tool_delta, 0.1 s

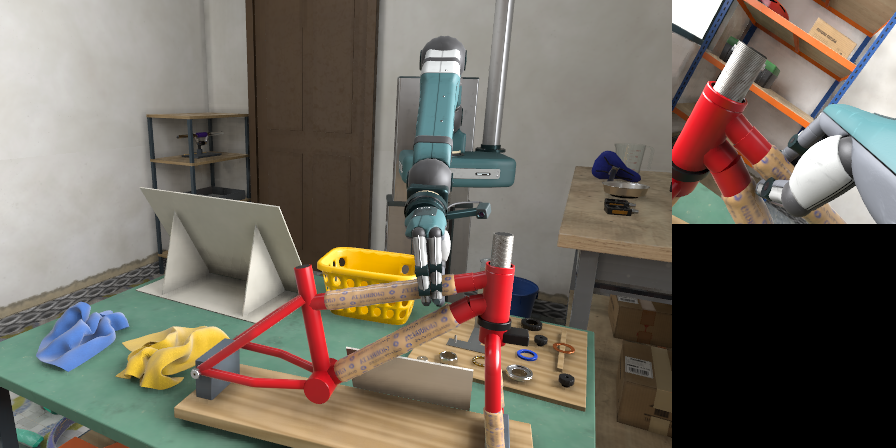R 134 255 603, 0 86 -52, -35 -48 -80, 5, tips 21 27 124, 21 50 126, 6 44 125. Base. Camera 1234, 0 26 97, 100 -2 0

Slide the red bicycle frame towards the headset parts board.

R485484479500494494495t498527491i497477489m499492495 B500500500
